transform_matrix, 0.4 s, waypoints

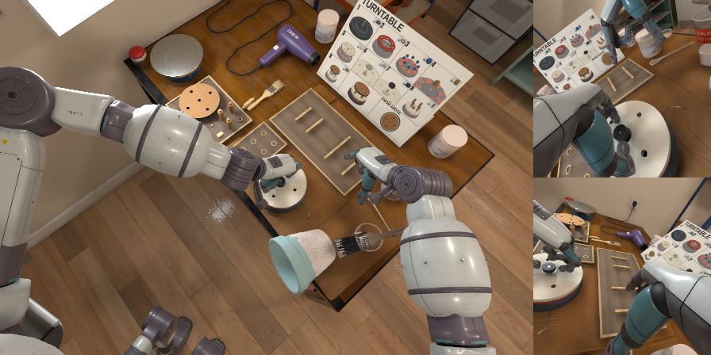R 865 -249 867, -12 12 -99, 74 68 0, 85, tips 21 -14 152, 21 130 153, 9 54 93. L 762 -56 814, -1 -1 -100, -91 42 0, 23, tips 25 -28 133, 25 -89 135, 9 -54 92. Base. Camera 481 -184 1695, 29 18 -94, 51 -86 -1
right matrix: -0.666 0.736 -0.119 0.865 0.726 0.677 0.124 -0.249 0.172 -0.004 -0.985 0.867; gripper: 0.085; thumb: 0.021 -0.014 0.152; index: 0.021 0.130 0.153; middle: 0.009 0.054 0.093
left matrix: -0.420 -0.907 -0.009 0.762 -0.907 0.421 -0.008 -0.056 0.011 0.005 -1.000 0.814; gripper: 0.023; thumb: 0.025 -0.028 0.133; index: 0.025 -0.089 0.135; middle: 0.009 -0.054 0.092
base: 0.000 0.000 0.000

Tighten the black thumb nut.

right matrix: -0.666 0.736 -0.119 0.865 0.726 0.677 0.125 -0.250 0.173 -0.003 -0.985 0.867; thumb: 0.022 -0.013 0.152
left matrix: 0.385 -0.923 -0.006 0.760 -0.923 -0.385 0.000 -0.056 -0.002 0.005 -1.000 0.814; thumb: 0.024 -0.027 0.133
